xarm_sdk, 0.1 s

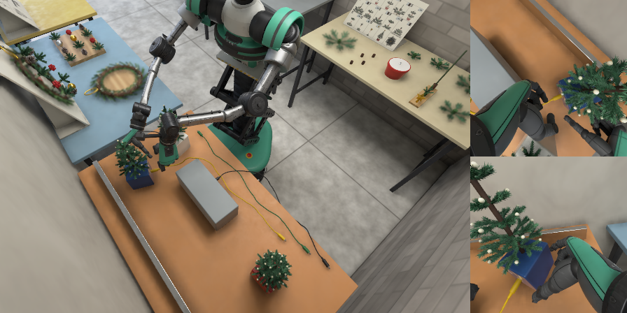R 716 -35 838, 31 70 -65, 91 -41 0, 68, tips 15 -12 123, 16 98 126, 6 43 74, -10 41 66, -21 39 59. L 663 56 893, 4 -66 -75, -44 -68 58, 14, tips 18 -27 106, 17 -68 108, 6 -43 74, -10 -40 66, -21 -39 60. Base. Camera 891 620 1776, -42 -31 -85, -62 78 2
right.set_servo_cartesian([715.7, -34.7, 838.1, -179.8, -49.6, 65.8])
right.set_gripper_position(598)
right.move_thumb(14.9, -11.8, 123.1)
right.move_index(16.4, 98.1, 125.5)
right.move_middle(6.5, 43.3, 74.3)
right.move_ring(-10.3, 40.8, 66.2)
right.move_little(-21.3, 39.4, 59.2)
left.set_servo_cartesian([662.9, 55.6, 892.8, 142.3, -18.7, -19.1])
left.set_gripper_position(125)
left.move_thumb(17.5, -26.5, 106.5)
left.move_index(17.2, -67.8, 107.5)
left.move_middle(6.1, -43.5, 74.3)
left.move_ring(-10.1, -40.0, 65.8)
left.move_little(-21.2, -38.6, 60.3)
base.move(0.0, 0.0, 0.0)

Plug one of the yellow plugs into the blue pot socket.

right.set_servo_cartesian([711.6, -44.4, 838.6, -179.8, -49.6, 65.8])
right.set_gripper_position(593)
right.move_thumb(14.8, -11.9, 123.4)
right.move_index(16.9, 96.9, 126.4)
right.move_middle(5.7, 43.3, 74.3)
right.move_little(-20.9, 39.4, 59.3)
left.set_servo_cartesian([644.6, 69.1, 919.7, 147.3, -20.2, -28.7])
left.set_gripper_position(126)
left.move_thumb(17.8, -26.2, 106.7)
left.move_index(17.3, -68.1, 107.6)
left.move_middle(6.0, -43.5, 74.2)
left.move_ring(-10.2, -40.0, 65.8)
left.move_little(-20.7, -38.6, 60.8)
base.move(0.1, 0.0, 0.0)
